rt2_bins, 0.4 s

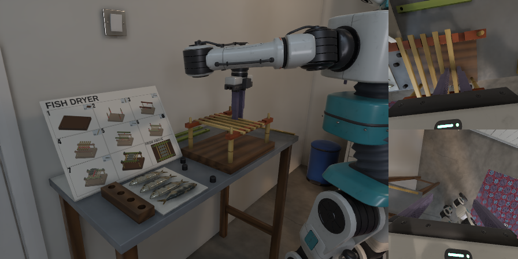R 340 -272 263, 0 0 -100, -77 -64 0, 128. L 390 293 139, 0 -1 -100, 53 -85 1, 25. Base. Camera -530 732 412, 92 -25 -31, -27 -96 0

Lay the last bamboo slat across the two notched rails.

0 128 128 128 128 128 128 0 136 115 143 128 128 128 206 128 128 128
